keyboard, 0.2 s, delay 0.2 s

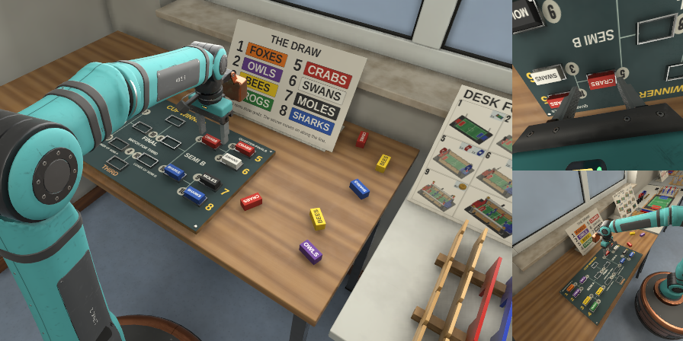R -117 699 831, 0 100 0, -83 0 56, 68. Camera 1556, 0 71 70, 100 0 0

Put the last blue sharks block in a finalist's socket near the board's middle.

> d42 r4 s18 q7
